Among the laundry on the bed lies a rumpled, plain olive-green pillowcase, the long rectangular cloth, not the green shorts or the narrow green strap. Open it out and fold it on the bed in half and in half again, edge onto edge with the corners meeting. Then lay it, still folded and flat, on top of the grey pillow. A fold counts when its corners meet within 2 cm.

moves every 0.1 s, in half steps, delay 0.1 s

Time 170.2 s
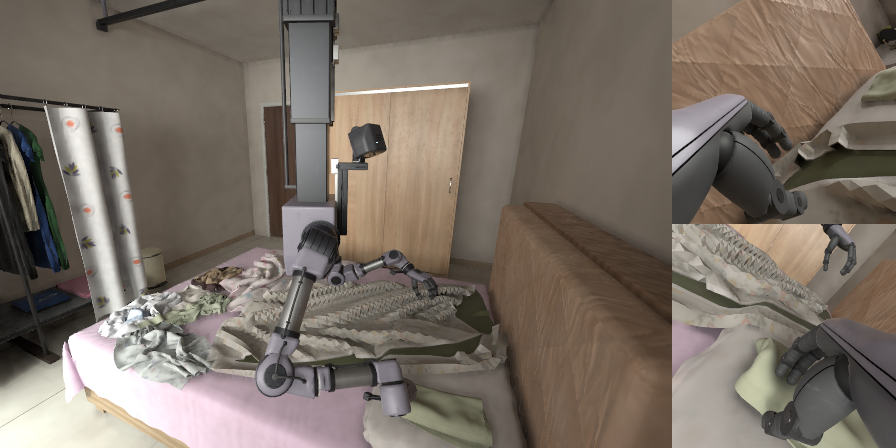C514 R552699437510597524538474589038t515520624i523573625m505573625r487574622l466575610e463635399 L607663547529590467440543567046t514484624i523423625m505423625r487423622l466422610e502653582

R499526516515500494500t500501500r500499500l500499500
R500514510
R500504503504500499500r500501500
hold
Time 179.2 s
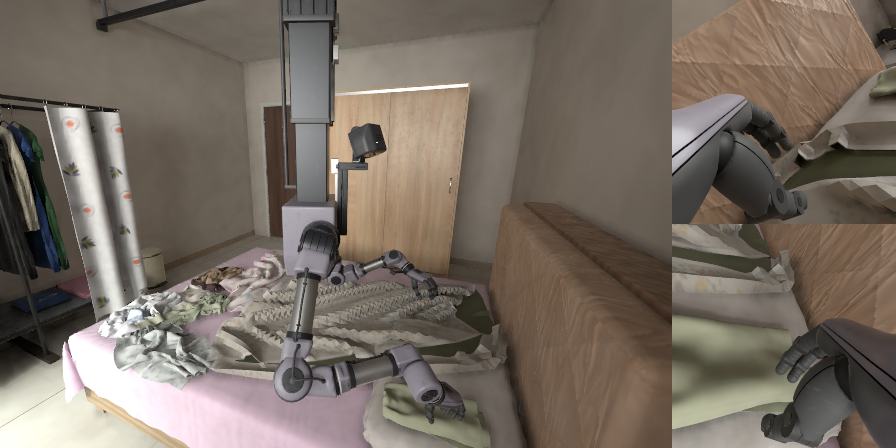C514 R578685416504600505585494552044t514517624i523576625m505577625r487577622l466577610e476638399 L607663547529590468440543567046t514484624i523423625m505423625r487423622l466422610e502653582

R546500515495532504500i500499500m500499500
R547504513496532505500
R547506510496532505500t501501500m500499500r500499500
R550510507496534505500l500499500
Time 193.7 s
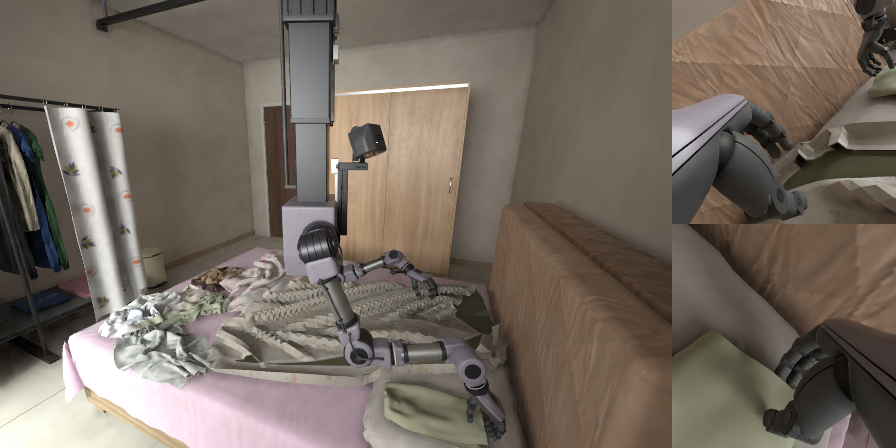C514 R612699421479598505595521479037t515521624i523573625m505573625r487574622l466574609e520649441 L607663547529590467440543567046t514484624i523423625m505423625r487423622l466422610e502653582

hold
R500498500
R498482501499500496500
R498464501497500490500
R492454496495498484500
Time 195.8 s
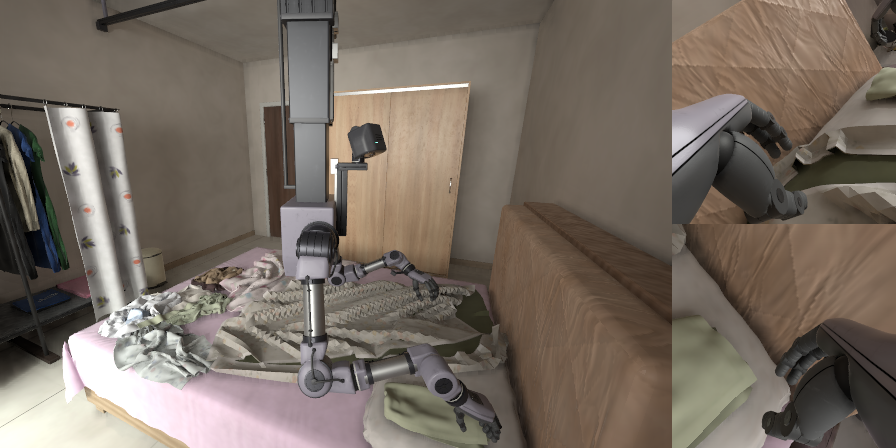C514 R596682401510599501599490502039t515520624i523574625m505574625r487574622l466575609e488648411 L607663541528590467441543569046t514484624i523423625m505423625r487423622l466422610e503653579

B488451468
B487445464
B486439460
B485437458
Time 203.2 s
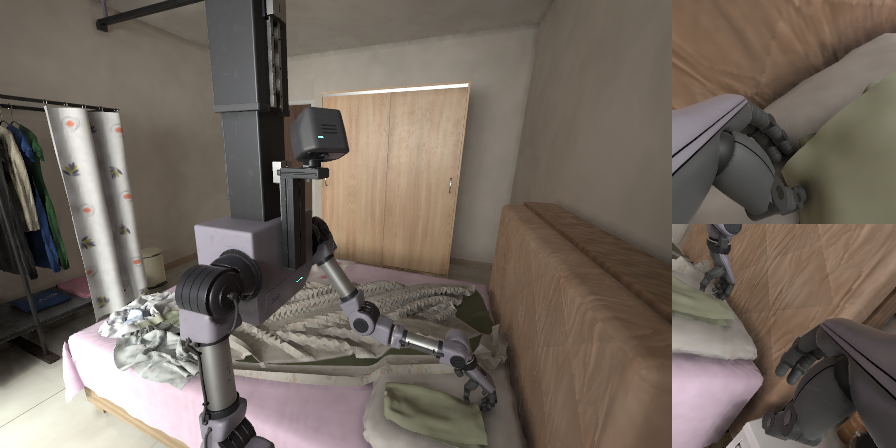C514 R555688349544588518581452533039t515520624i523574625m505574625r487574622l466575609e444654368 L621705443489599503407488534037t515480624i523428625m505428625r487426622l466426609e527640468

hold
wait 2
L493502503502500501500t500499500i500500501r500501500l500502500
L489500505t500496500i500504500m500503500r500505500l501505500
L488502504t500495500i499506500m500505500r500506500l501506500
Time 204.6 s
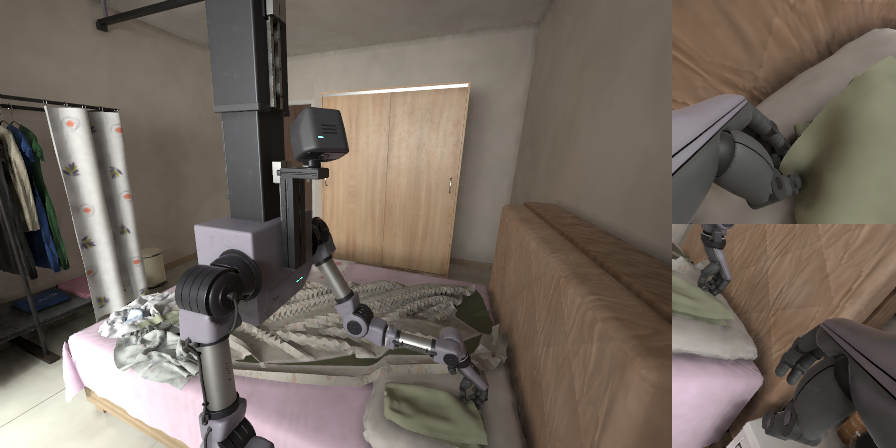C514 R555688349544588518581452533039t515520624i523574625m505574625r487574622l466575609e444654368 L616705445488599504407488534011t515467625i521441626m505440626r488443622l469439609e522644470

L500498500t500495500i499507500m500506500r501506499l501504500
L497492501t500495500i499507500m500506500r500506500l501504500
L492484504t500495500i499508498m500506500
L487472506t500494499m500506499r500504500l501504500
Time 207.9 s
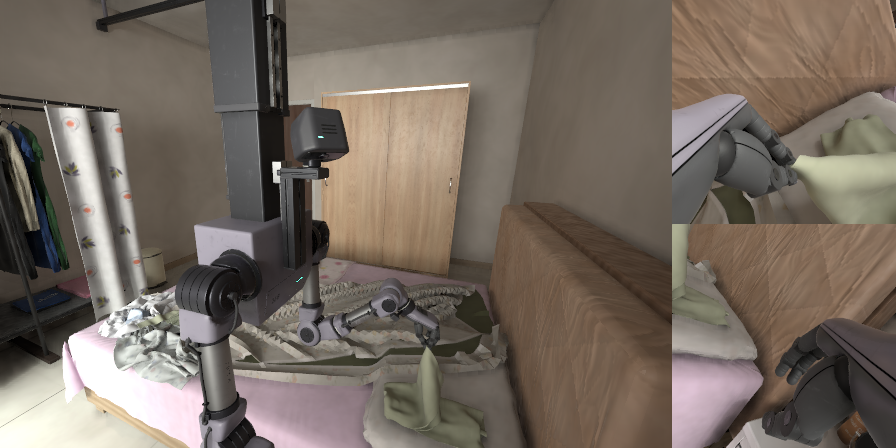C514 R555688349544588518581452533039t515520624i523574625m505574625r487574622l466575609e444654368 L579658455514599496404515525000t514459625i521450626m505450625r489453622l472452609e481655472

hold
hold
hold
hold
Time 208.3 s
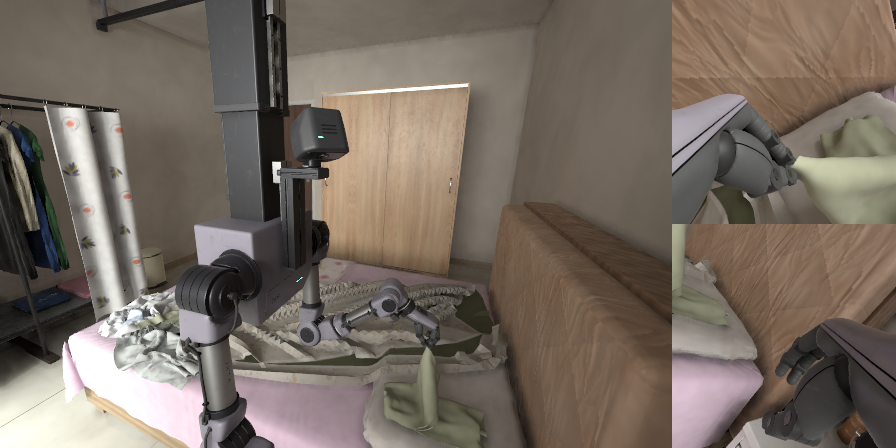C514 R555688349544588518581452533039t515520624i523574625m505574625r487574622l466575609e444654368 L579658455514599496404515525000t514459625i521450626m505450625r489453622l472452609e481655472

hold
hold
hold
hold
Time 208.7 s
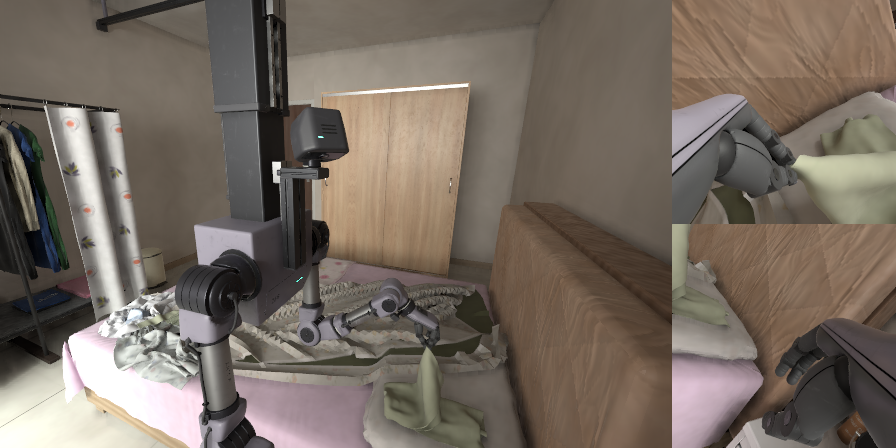C514 R555688349544588518581452533039t515520624i523574625m505574625r487574622l466575609e444654368 L579658455514599496404515525000t514459625i521450626m505450625r489453622l472452609e481655472

hold
hold
hold
B499500500
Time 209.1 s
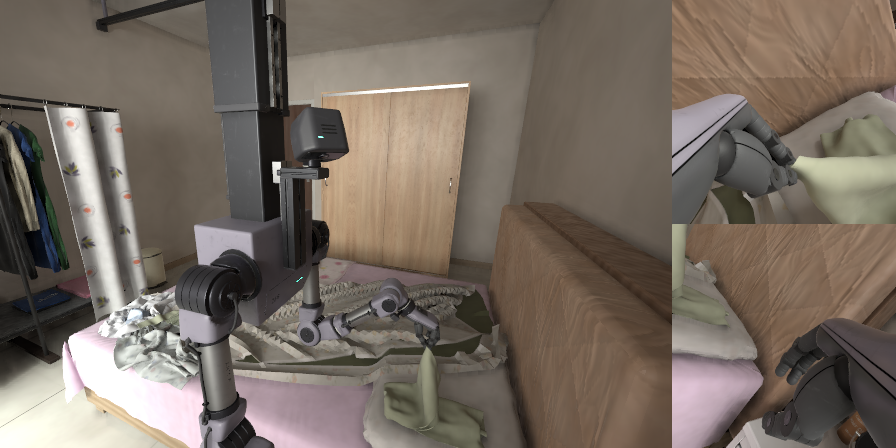C514 R555688349544588518581452533039t515520624i523574625m505574625r487574622l466575609e444654368 L579658455514599496404515525000t514459625i521450626m505450625r489453622l472452609e481655472

B493498500
B484495500
B473493500
B463491500
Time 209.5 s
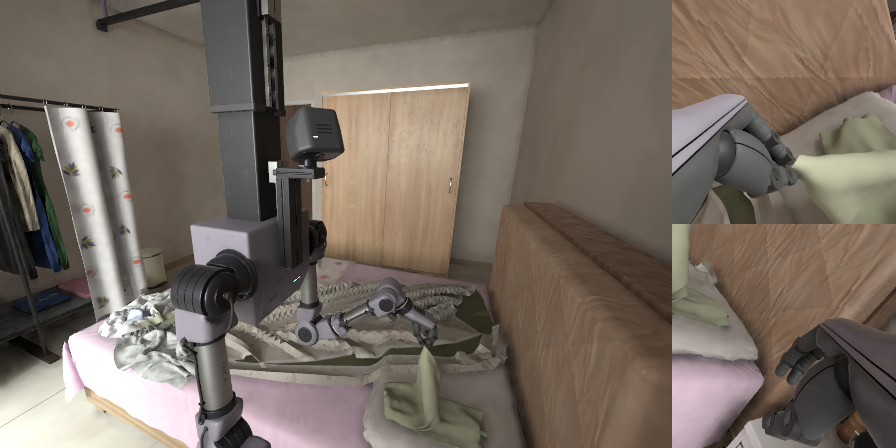C514 R552687350544588518581452533039t515520624i523574625m505574625r487574622l466575609e441654368 L576657455515599496404515525000t514459625i521450626m505450625r489453622l472452609e478655472

L493502503 B454488500
B446485500
B441484500
B438484500
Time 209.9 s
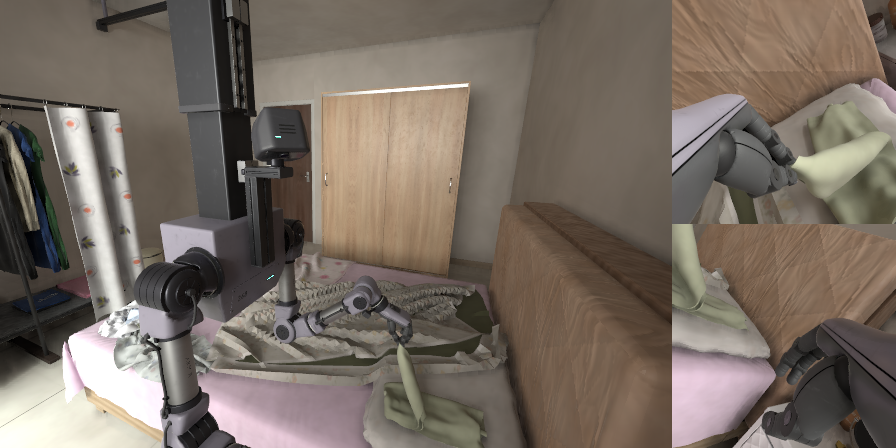C514 R530687353544588518581452533039t515520624i523574625m505574625r487574622l466575609e421654371 L554658458514599496404515525000t514459625i521450626m505450625r489453622l472452609e459655475

B436483500
B435483500
B436483500
B438483500
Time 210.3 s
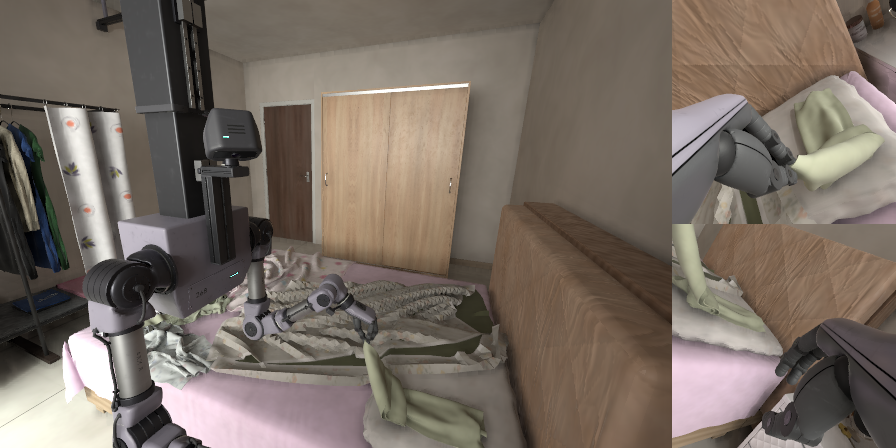C514 R501687357544588518581452533039t515520624i523574625m505574625r487574622l466575609e393654375 L525658462514599496404515525000t514459625i521450626m505450625r489453622l472452609e431655479

B444485500
B450487500
B457489500
B466491500
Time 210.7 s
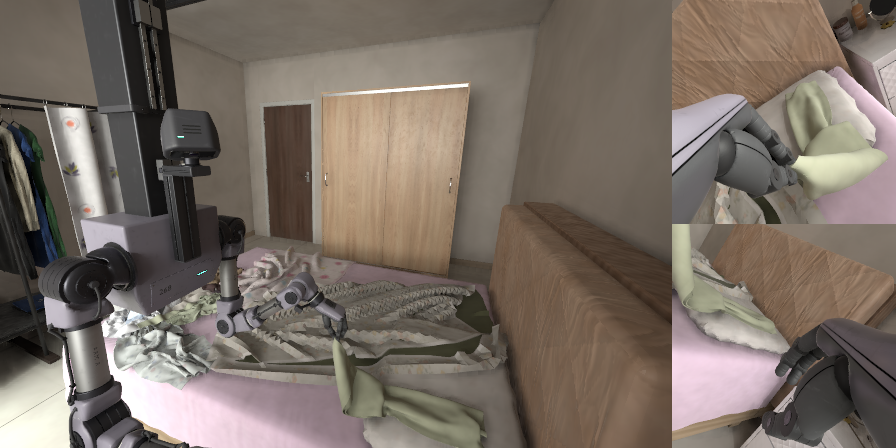C514 R474688361544588518581452533039t515520624i523574625m505574625r487574622l466575609e363654379 L498658466514599496404515525000t514459625i521450626m505450625r489453622l472452609e401655483

B475493500
B486496500
hold
hold
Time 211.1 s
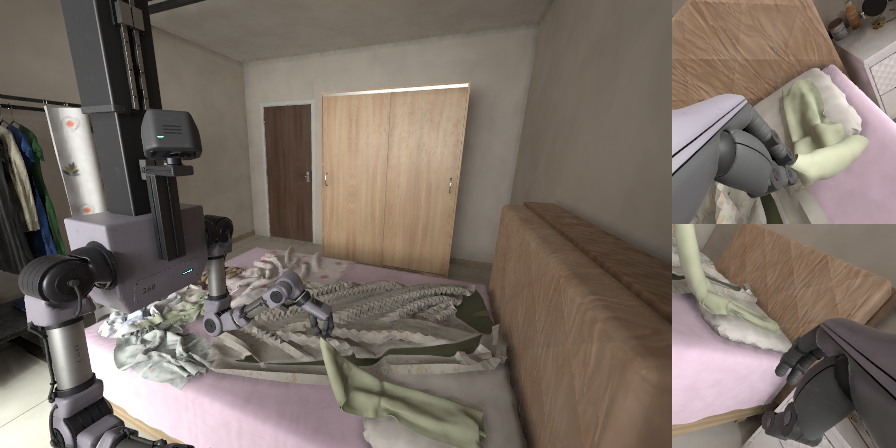C514 R466688362544588518582452533039t515520624i523574625m505574625r487574622l466575609e356654380 L491658467514599496404515525000t514459625i521450626m505450625r489453622l472452609e393655484

hold
hold
hold
hold
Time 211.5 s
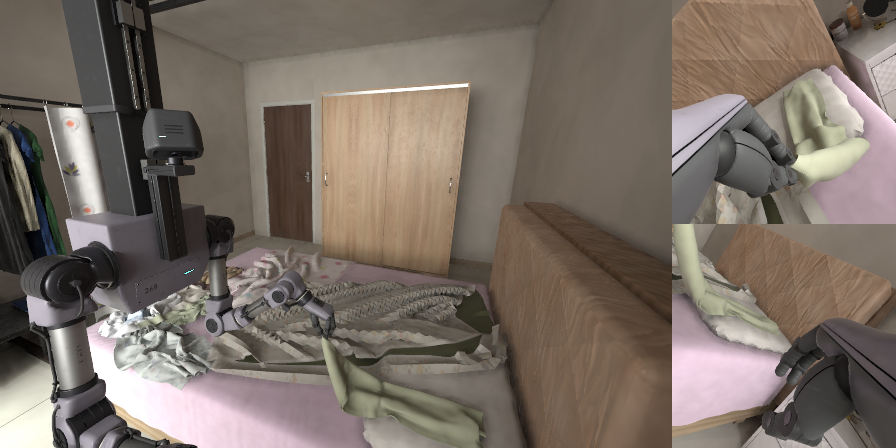C514 R467688362544588518581452533039t515520624i523574625m505574625r487574622l466575609e356654380 L492658467514599496404515525000t514459625i521450626m505450625r489453622l472452609e394655484

hold
hold
hold
hold
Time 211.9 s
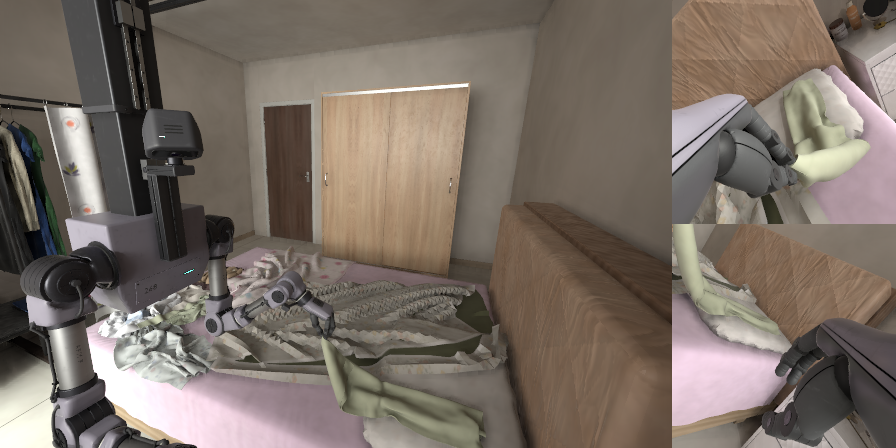C514 R467688362544588518581452533039t515520624i523574625m505574625r487574622l466575609e356654380 L492658467514599496404515525000t514459625i521450626m505450625r489453622l472452609e394655484

hold
hold
hold
hold
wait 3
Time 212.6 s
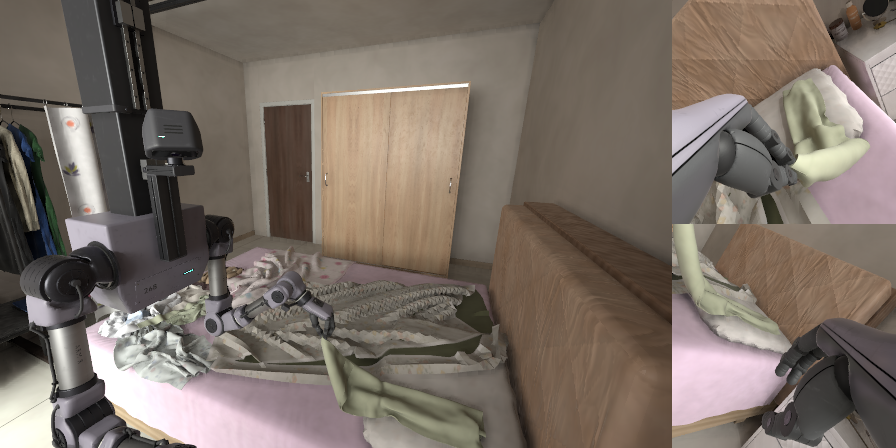C514 R467688362544588518581452533039t515520624i523574625m505574625r487574622l466575609e356654380 L492658467514599496404515525000t514459625i521450626m505450625r489453622l472452609e394655484

hold
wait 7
L489516502498510496500
L477532506497520493500
L463544512496526492500
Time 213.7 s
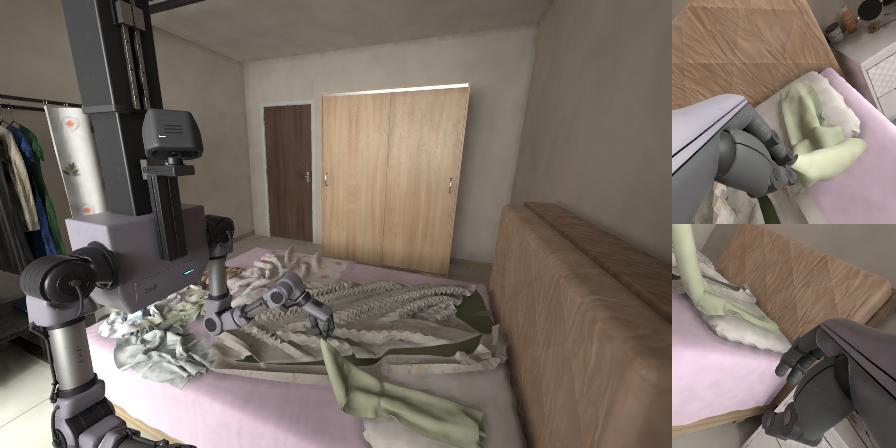C514 R468687361544588518581452533039t515520624i523574625m505574625r487574622l466575609e356654380 L490660467516599495406517530000t514459625i521450626m505450625r489453622l472452609e392655486

L463546512495530489500
L463550512493532488500
L467552509492532490500
L469554511492530490500
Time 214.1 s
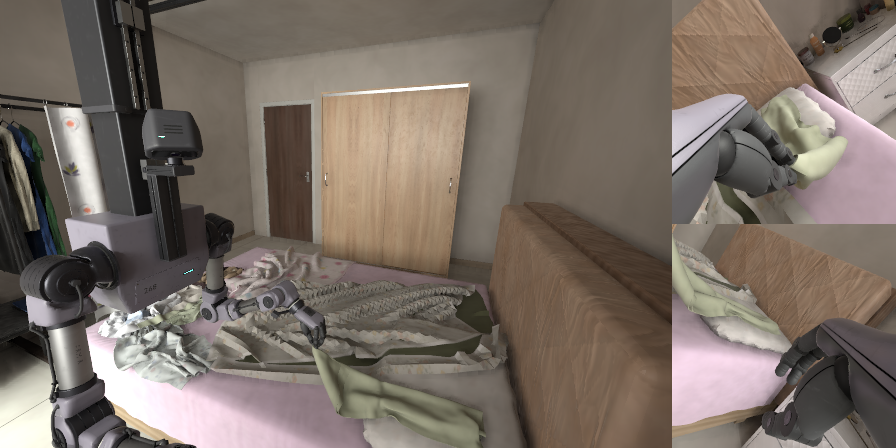C514 R467688362544588518581452533039t515520624i523574625m505574625r487574622l466575609e356654380 L483670469521597487416525549000t513459625i521450626m505450625r489453622l472452609e380654505

L469558511494528491500
L469562511494526491500
L470564509491522492500
L472564510490520493500
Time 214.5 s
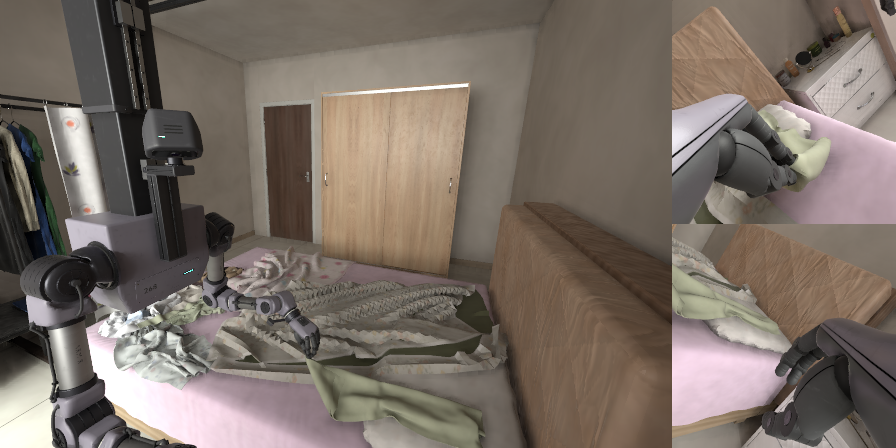C514 R467688362544588518581452533039t515520624i523574625m505574625r487574622l466575609e356654380 L477683471524595479430532563000t513459625i521450625m505450625r489453622l472452609e374649523

L476562511492520494500
L476564511493520493500
L477562506493520493500
L478554504493516496500
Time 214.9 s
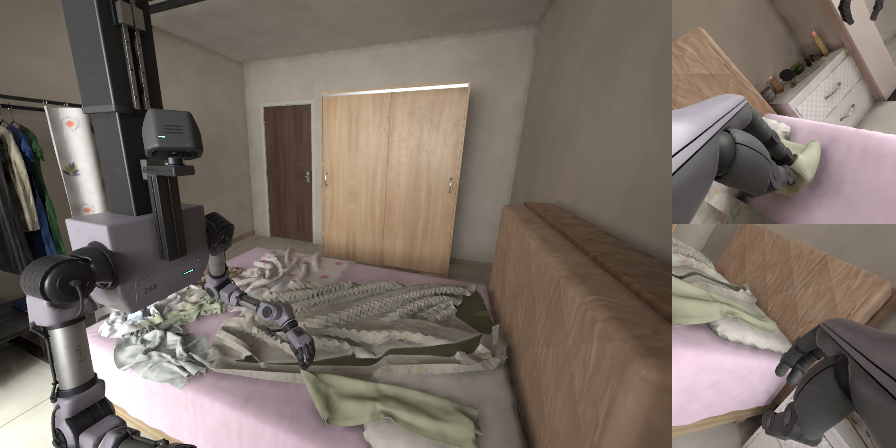C514 R467688362544588518581452533039t515520624i523574625m505574625r487574622l466575609e356654380 L471696472525592470441540571000t513459624i521450625m505450625r489453622l472452609e373645534

L484542506495512497500
L489524505497508498500
hold
hold
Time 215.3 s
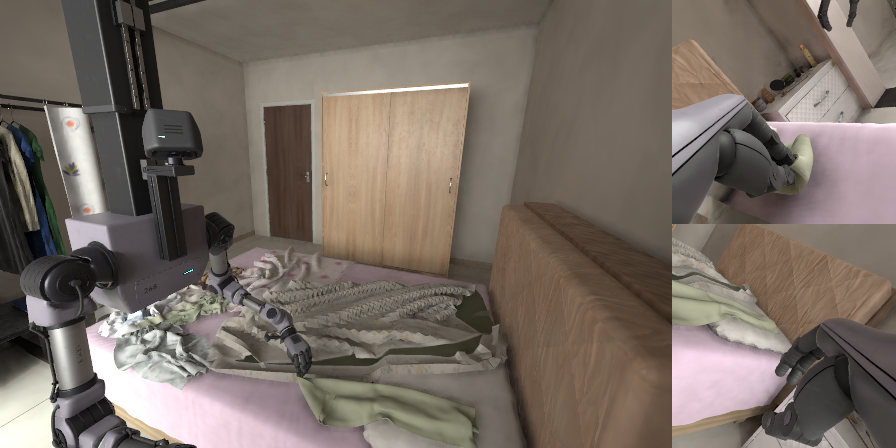C514 R467688362544588518581452533039t515520624i523574625m505574625r487574622l466575609e356654380 L468704473525590465448543574000t512459624i521450625m505450625r489453622l472452609e375643538

hold
hold
hold
L498512499503496502500
L494524498506492506500
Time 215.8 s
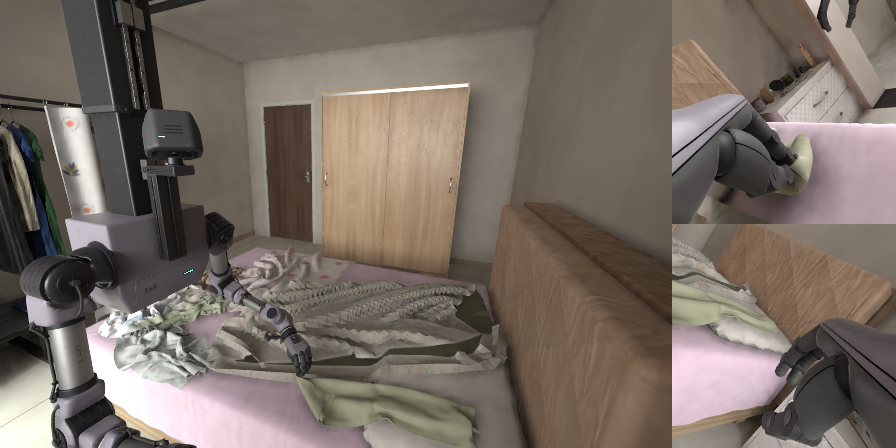C514 R467688362544588518581452533039t515520624i523574625m505574625r487574622l466575609e356654380 L468704473525590465448543574000t512459624i521450625m505450625r489453622l472452609e375643538

L491530496506488506500
L491530499507488504500
L493530500508490506500
L494524501508490506500t507466483i498519491
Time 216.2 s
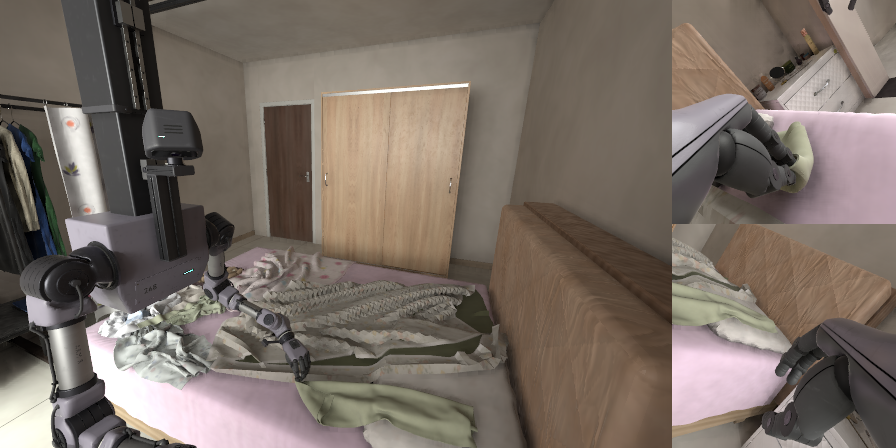C514 R467688361544588518581452533039t515520624i523574625m505574625r487574622l466575609e356654380 L466710473524593471440537571000t512459624i521450625m505450625r489453622l472452609e370646529

L497514501t506475488i499513494m500505496r500497500l499497501
L498502499t504488496i500505498m500502499r500496500l499497500
L499496502t503502500i500495500m500496500r499493500l499494500
L499494502t503500500i500498499m500499500r500496500l499496500
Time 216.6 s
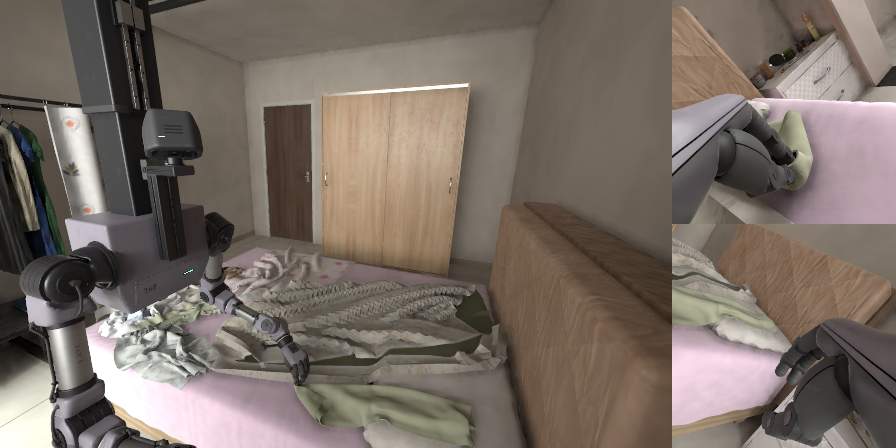C514 R467688361544588518581452533039t515520624i523574625m505574625r487574622l466575609e356654380 L466713473523594475437534570000t513458624i521449626m505449625r489451621l471449610e369647527

L500494500t503503500i500496499m500496499r500495500l499495500
Lt502501499i500499499m500499499r500498500l500498500
L500496500t501505500i500495500m500495500r500496500l499496500
L500492500t500507500i501494500m500494500r499493500l499494500
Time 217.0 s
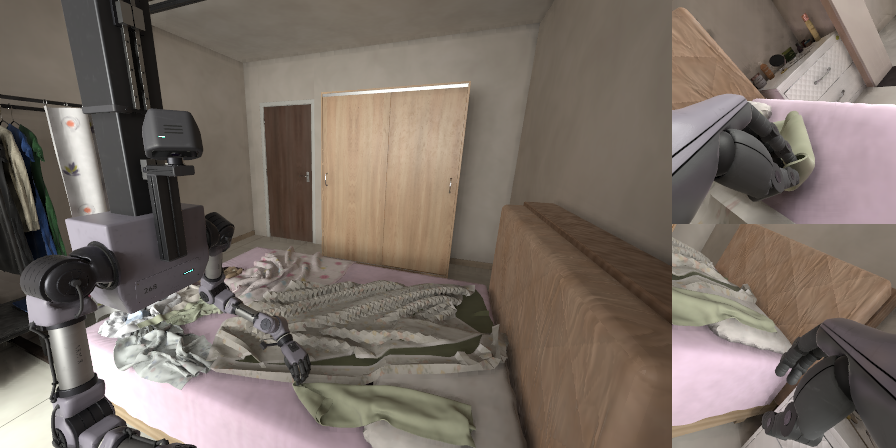C514 R467688362544588518581452533039t515520624i523574625m505574625r487574622l466575609e356654380 L466712473523594475437534570002t516461624i521445625m505445625r489445621l470444609e369647527

L503480499502500504500t499509500i501491500m500491500r499491500l498492500
L507464500507500507500t499510500i501491500m500490500r499491500l498491500
L513450499512500511500t499510500i501490500m500489500r499490500l498489500
L520442499516500513500t500508500i501492500r499492500l498491500
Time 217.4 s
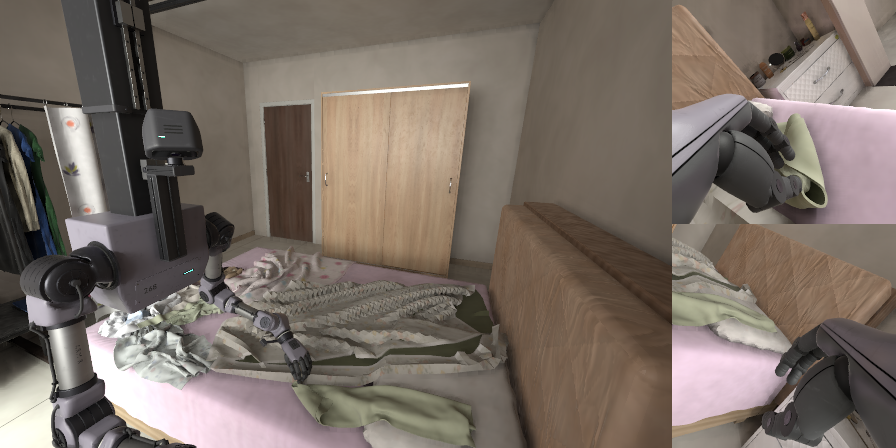C514 R467688362544588518581452533039t515520624i523574625m505574625r487574622l466575609e356654380 L466708473520595477436531571020t515471624i522435625m505435625r488436621l468435609e369647527

L535448497516500516500l499495500
L552458494514500514500
L565468493514500512500r500499500
L570478492512500511500
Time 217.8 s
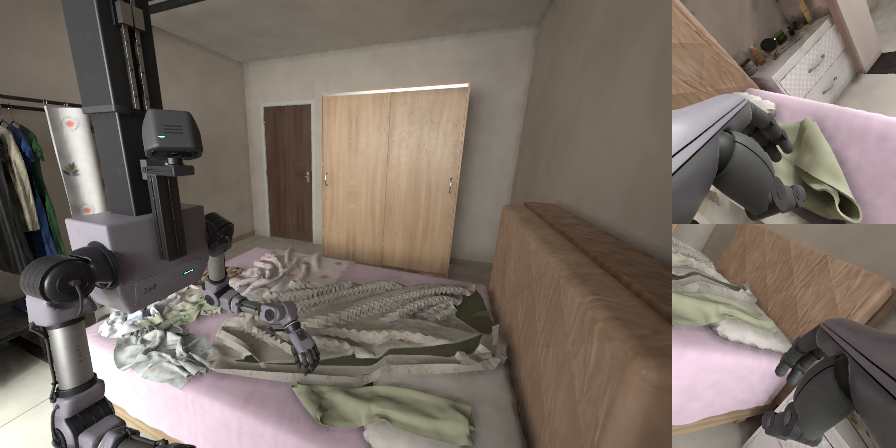C514 R467688362544588518581452533039t515520624i523574625m505574625r487574622l466575609e356654380 L473697473510599487434516573036t515478624i523427625m505428625r487428621l467427609e377650524

L569484490511500509500
L567484489511500509500
L560484492512500508500
L549486494508500506500
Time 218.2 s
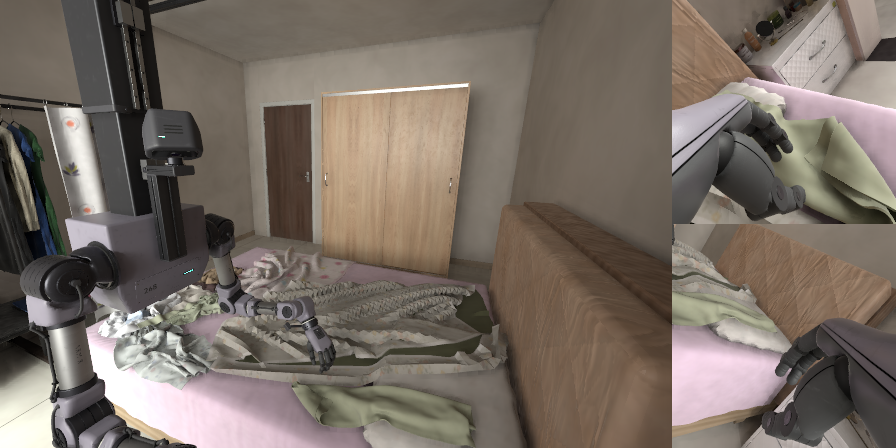C514 R467688362544588518581452533039t515520624i523574625m505574625r487574622l466575609e356654380 L487693471502600496433505574036t515479624i523427625m505428625r487427621l467427609e395653517

L527492496505500503500
hold
hold
L500500500
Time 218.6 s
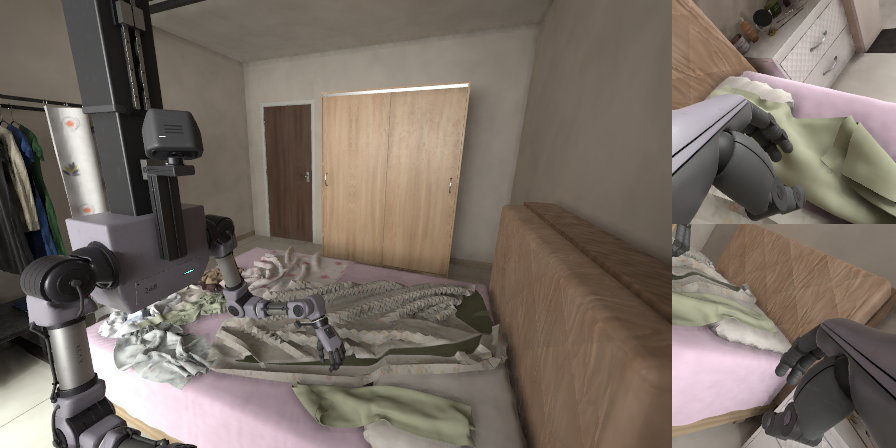C514 R467687362544588518581452533039t515520624i523574625m505574625r487574622l466575609e356654380 L494691471499600500433499574036t515479624i523427625m505428625r487427621l467427609e403654513

L501502498t500499500r500501500
L494516487500492500500t500497499
L487530472500484500500t500493499i500502500m500501500r500501500l500501500
L479542462500478500500t500499500r500501500
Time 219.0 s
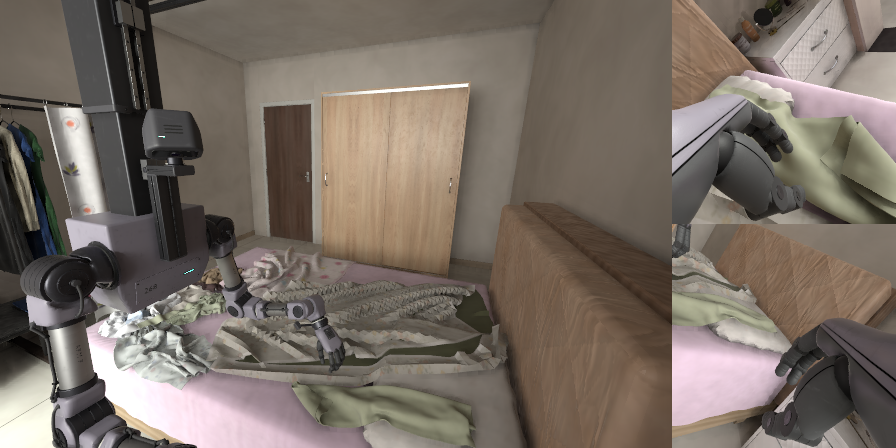C514 R468688362544588518581452533039t515520624i523574625m505574625r487574622l466575609e356654380 L494692470500600500431500573035t515478624i523427625m505428625r487428621l467427609e402654511

L477546458498476499500t500498500i500501500r500502500l500502500
L479546462501476498500t501491499i500504500m500503500r500501500
L482544466501478498500t500501501i500501501m500502501r500501500l500502500
L484542473501482498500t500499500i500501500m500501500
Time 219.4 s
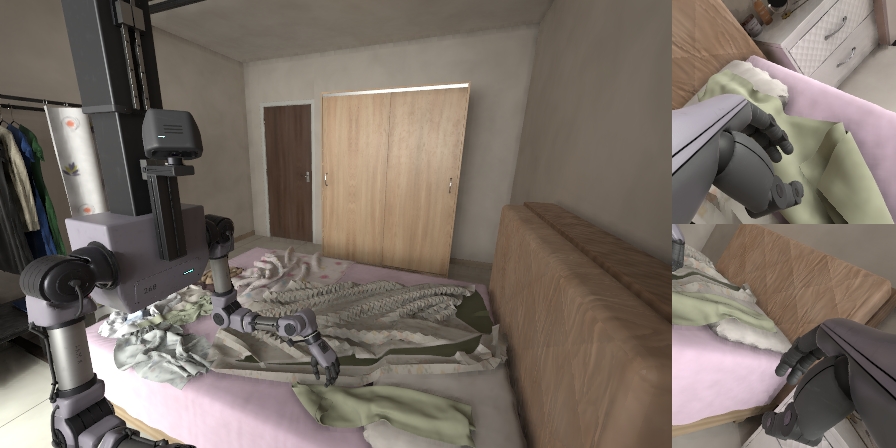C514 R467688362544588518581452533039t515520624i523574625m505574625r487574622l466575609e356654380 L490702462500600500420500560028t515472624i523430625m505429625r487430621l467429609e393656497

L487542480500486500500t499506501
L493540488500492500500t500503500
L499538494
L501534498t500501500
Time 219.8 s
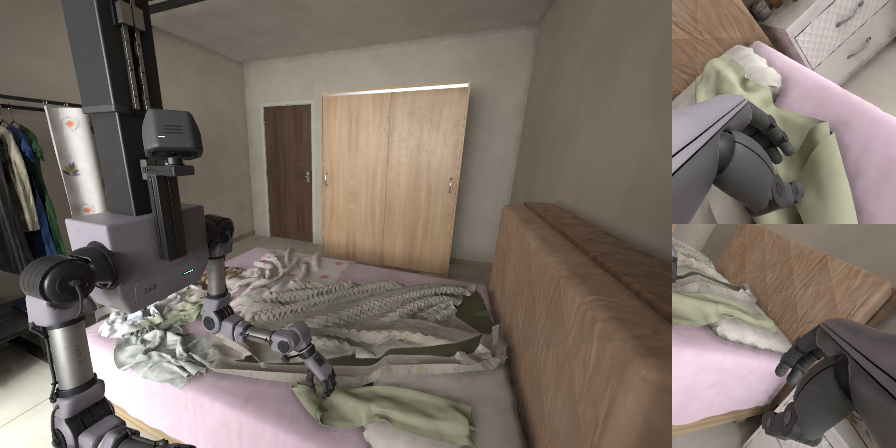C514 R467688361544588518581452533039t515520624i523574625m505574625r487574622l466575609e356654380 L487711457500600500414500551029t515475624i522431625m505431625r487430621l467430609e389655489

L500532500
L500530500
L500526500
L502514501
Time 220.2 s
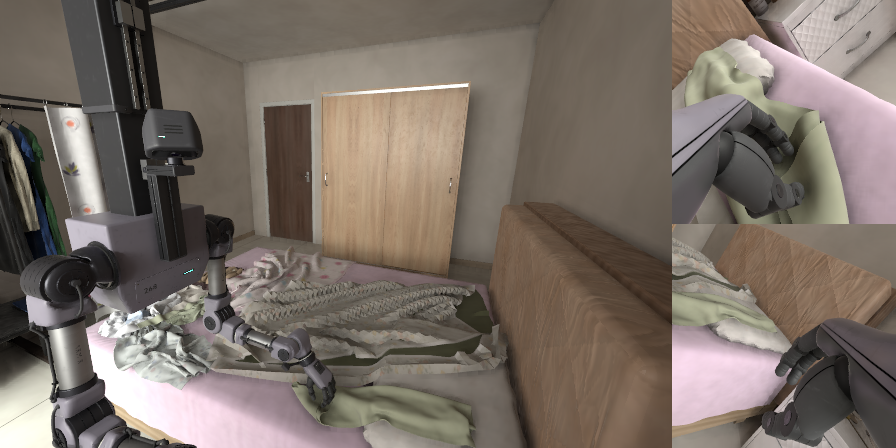C514 R467688362544588518581452533039t515520624i523574625m505574625r487574622l466575609e356654380 L487718457500600500414500551030t515476624i522431625m505431625r487430621l467430609e390655489

hold
L499502502
Lt500497500i500502500m500503500r500503500l501503500
Lt500496500i500503500m500504500r500504500l501505500
Lt500496500m500504500r500504500l501505500
